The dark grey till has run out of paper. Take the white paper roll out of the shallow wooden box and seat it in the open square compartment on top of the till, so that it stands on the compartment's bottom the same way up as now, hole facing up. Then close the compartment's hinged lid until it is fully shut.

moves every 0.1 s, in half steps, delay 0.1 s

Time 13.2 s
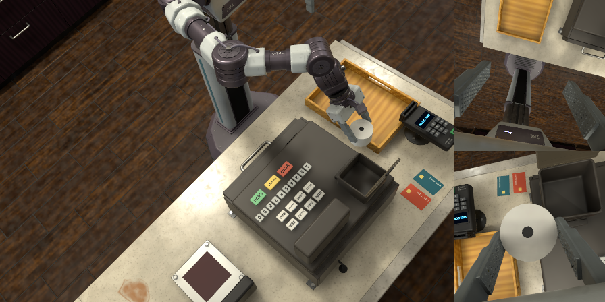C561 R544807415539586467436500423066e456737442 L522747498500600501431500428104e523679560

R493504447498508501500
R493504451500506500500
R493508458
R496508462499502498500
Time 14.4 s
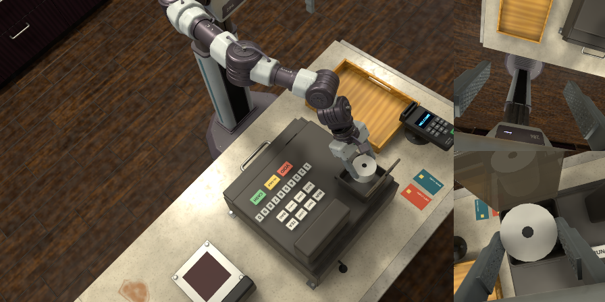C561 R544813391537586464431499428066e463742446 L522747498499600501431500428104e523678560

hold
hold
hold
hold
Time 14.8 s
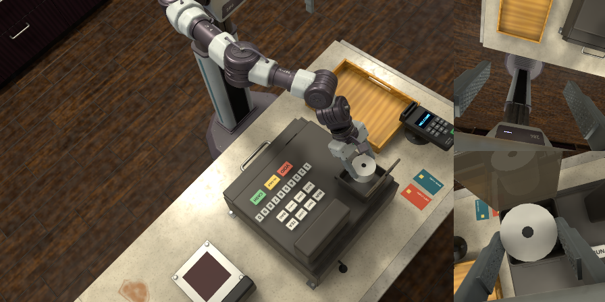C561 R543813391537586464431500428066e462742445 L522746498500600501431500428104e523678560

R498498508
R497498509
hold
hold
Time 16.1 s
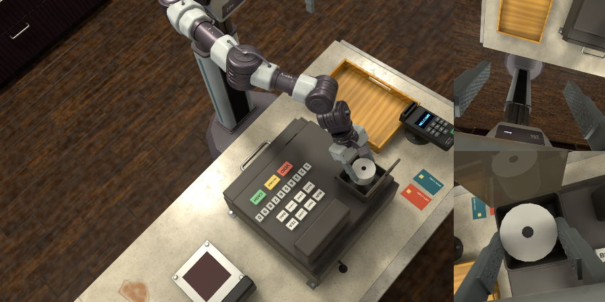C561 R544820391537586464431500428066e463747445 L522747498499600501431500428104e523678560

R498528504
R501524504
R498522504
R498516504
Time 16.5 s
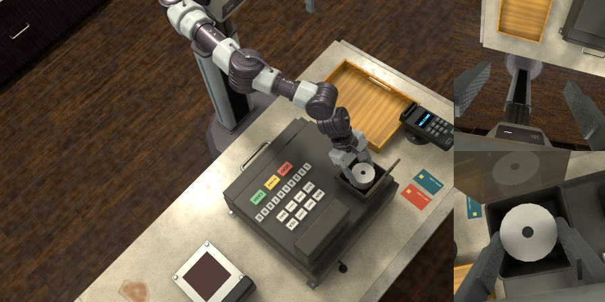C561 R544827391537586464431500428066e464751446 L522747498500600501431500428104e523678560

R495514503
R495510506
R495506506
R496504508
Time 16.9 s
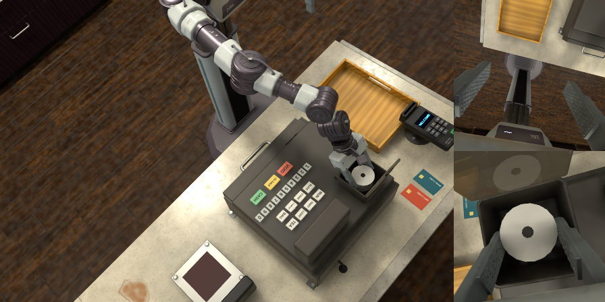C561 R544830391537586464431500428066e464754446 L522747498499600501431500428104e523678560

R495506506
hold
R496506505
hold
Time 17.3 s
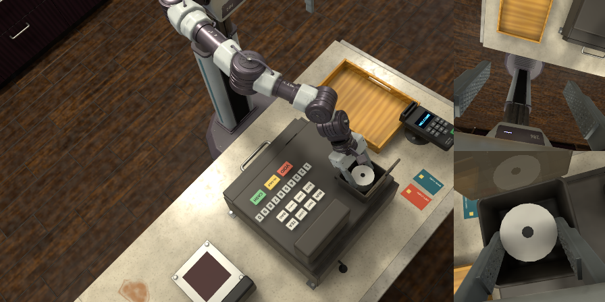C561 R544830391538585464431500428066e464754446 L522746498500600501431500428104e523678560

hold
R496506505501500502514
R496506505503500501506
R496506505502500499500
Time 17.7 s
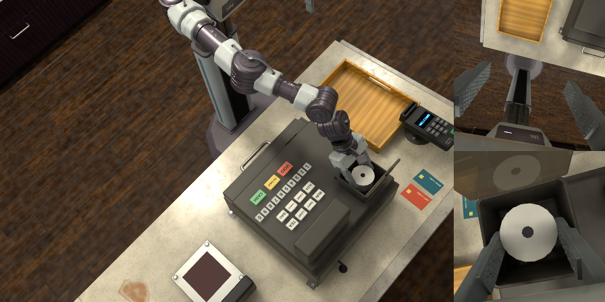C561 R544831391537586464431499428067e465754447 L522747498500600501431500428104e523678560

hold
hold
R495490506
R495480506
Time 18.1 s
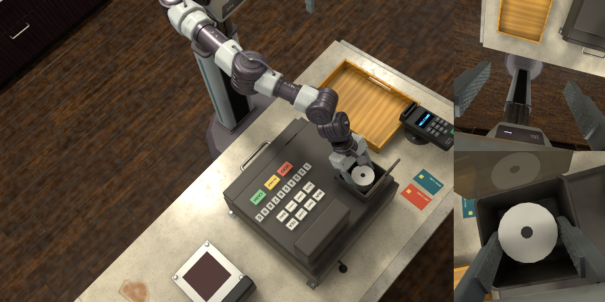C561 R544832391537586465431500428072e465755447 L522747498499600501431500428104e523678560

R493468507
R491462508
R491460508
R493460507e506474505 Le499504491
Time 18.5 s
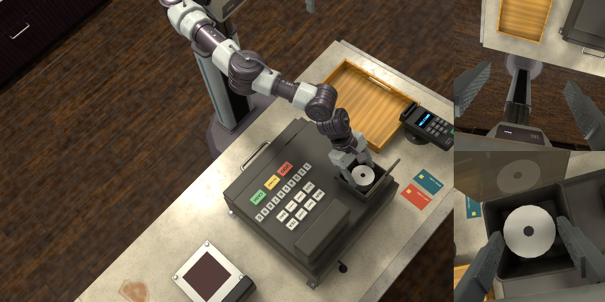C561 R543826391537586464431500428072e463751445 L522746498499600501431500428104e523678560

R496474505
hold
hold
R496498505
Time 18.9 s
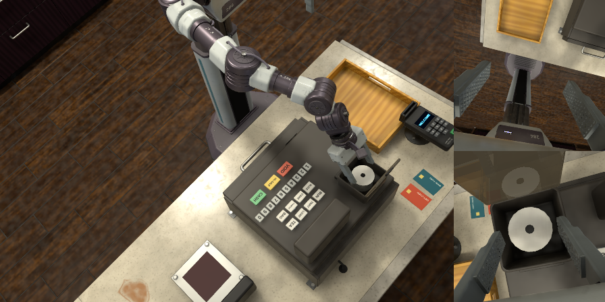C561 R543821392537586464431500428072e462747445 L522747498499600501431500428104e523679560

hold
hold
hold
hold
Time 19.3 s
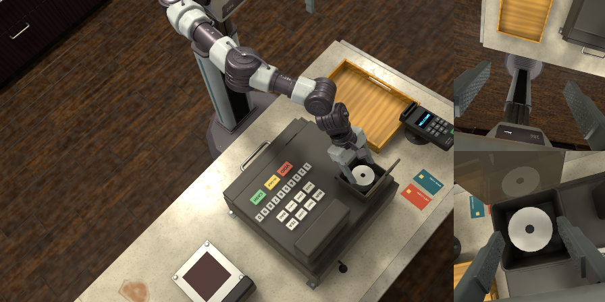C561 R543821392537586465431500428072e462747444 L522747498499600501431500428104e523679560

hold
hold
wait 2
R497484502
R497472502497500499500
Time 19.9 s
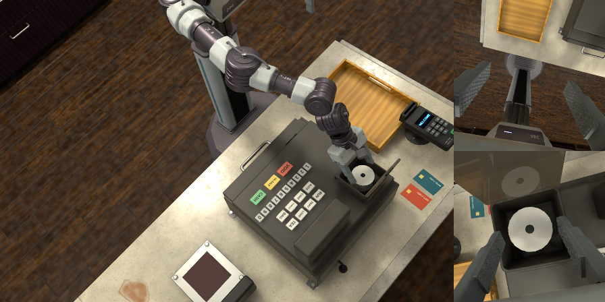C561 R543821392537586465431500428072e462747444 L522747498499600501431500428104e523679560

R498464504496500498500
R498462504495500496500
R499456503493500493500
R503448501490500490500
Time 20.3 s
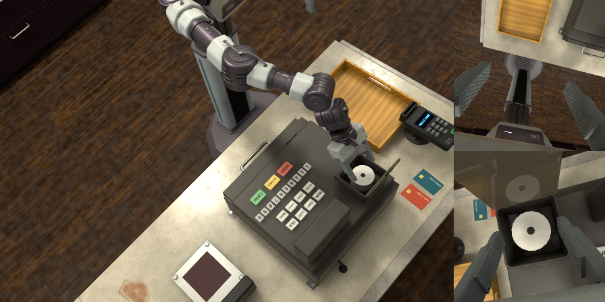C561 R543815391538584462431499428072e460743443 L522747498499600501431500428104e523678560

R503444498489500488500
R505444497488500486500
R510442493485500486500
R515442490483500485500e488484496
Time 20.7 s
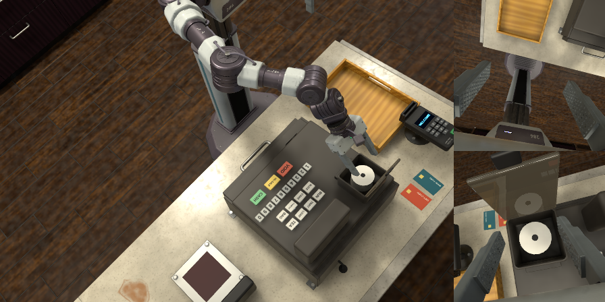C561 R544803390546577456431500428072e453739439 L522746498499600501431500428104e523679560

R520444484484500484500e497486499
R523452480485500486500
R527464476488500489500
R531476471490500490500
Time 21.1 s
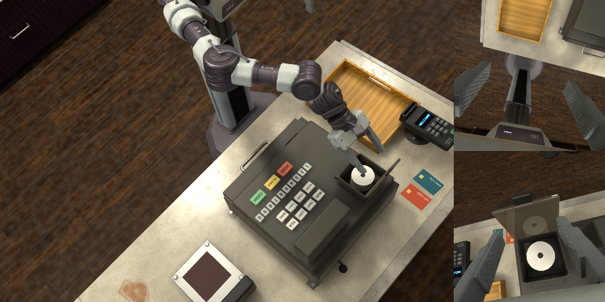C561 R548792386554567448431500428072e450736439 L522746498500600501431500428104e523678560

R533492467493500493500
R532506466494500495500
R530512472
R523516480
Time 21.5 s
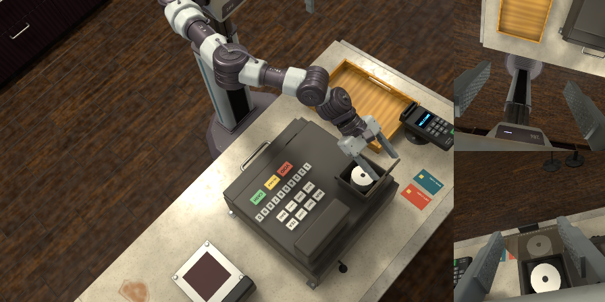C561 R556790379557561445431500428072e457739442 L522747498500600501431500428104e523679560

R518516488
R513518491
hold
hold
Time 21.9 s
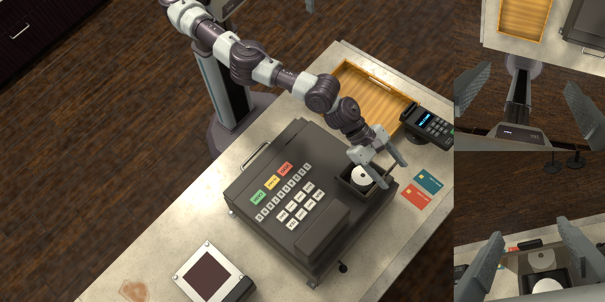C561 R561794374557560445431500428072e467744448 L522746498500600501431500428104e523678560

hold
R495498506
hold
hold
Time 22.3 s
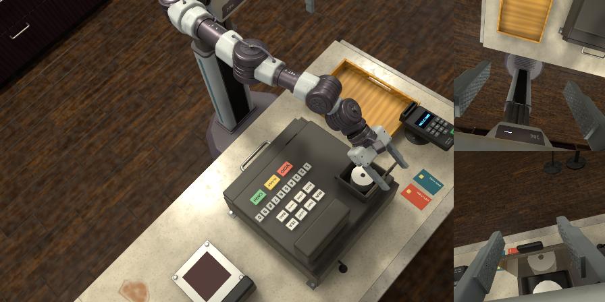C561 R561795374558560445431500428072e468745449 L521746498500600501431500428104e523678560

hold
hold
R493498507
R491498508
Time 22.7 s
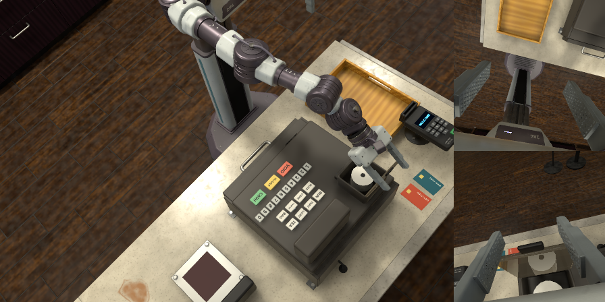C561 R562795374557560445431500428072e468745449 L522747498499600501431500428104e523678560

hold
hold
hold
hold
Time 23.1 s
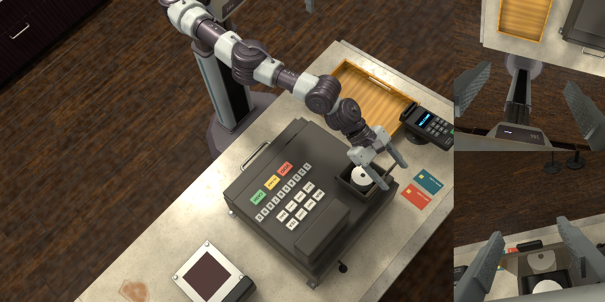C561 R561795374557560445431500428072e467745448 L522746498500600501431500428104e523678560

R494504509
R492510510
R486508512
R482506517502500503500
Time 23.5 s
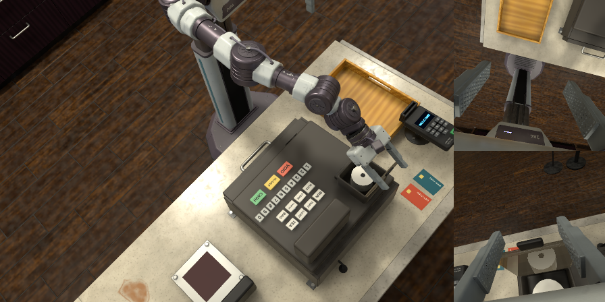C561 R561795375558560444431500428072e465745447 L522746498499600501431500428104e523678560

R479506522505500504500
R477508523505500504500
R476508526503500505500
R475508527506500505500e483486492
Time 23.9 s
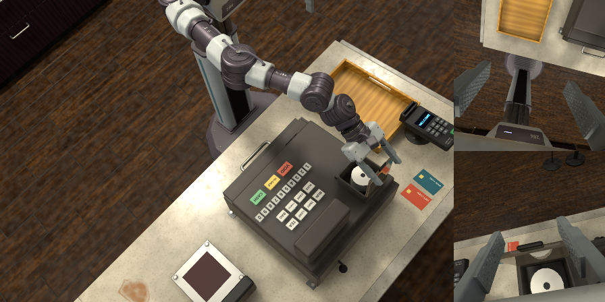C561 R557795379556562445431500428072e460743444 L522746498500600501431500428104e523679560

R473510528506500505500e480488492
R471510532505500504500
R471510532505500504500
R471512529506500505500
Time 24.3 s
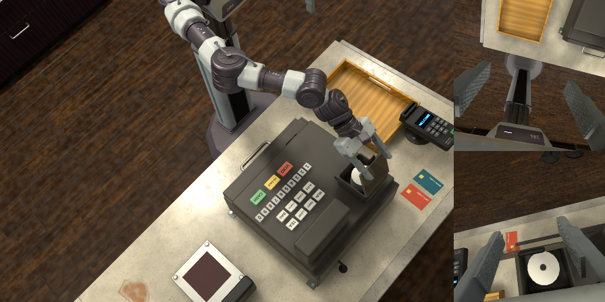C561 R551798384554566448431500428072e454740440 L522747498499600501431500428104e523678560

R471514529506500505500
R471518529505500507500
R473520528505500507500
R476524526506500505500
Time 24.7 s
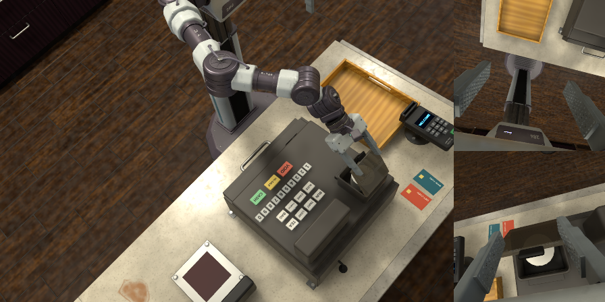C561 R545801389551570450431499428072e449740437 L522746498499600501431500428104e523678560

R480526524505500504500
R481526522505500504500
R481528522506500505500
R484528523506500505500e506508501
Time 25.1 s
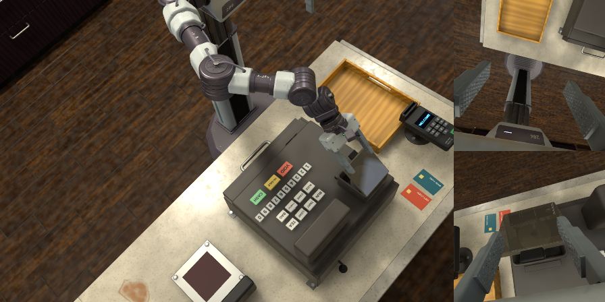C561 R541807393549573453430500428072e446742436 L522746498499600501431500428104e523678560

R488528518505500507500e511506505
R492524513503500505500e512510504
R494524509505500504500e512512504
R493522507505500504500
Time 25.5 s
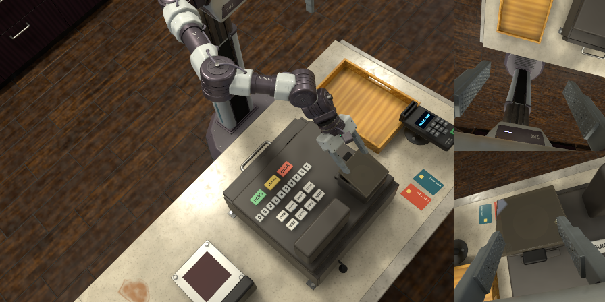C561 R539814396546577455430500428072e446743436 L522746498500600501431500428104e523679560

R495524506
R495524506502500503500
R496520505502500503500
R499514506502500503500
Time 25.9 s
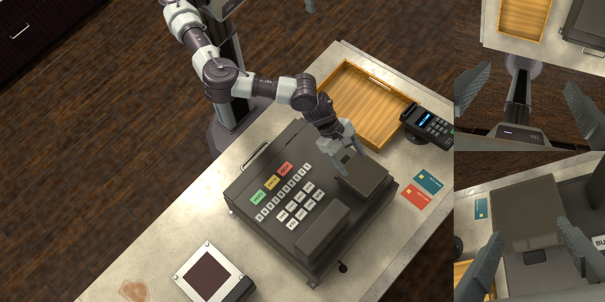C561 R538819397544579457430500428072e447746436 L522747498499600501431500428104e523678560

R499512506502500503500
R498510504
R498508504501500502500
R498510504
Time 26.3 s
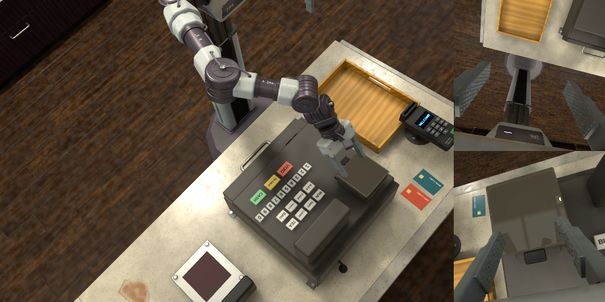C561 R538821397543580458430500428072e448747436 L522746498500600501431500428104e523678560

R498512504
R498514504502500503500
hold
hold
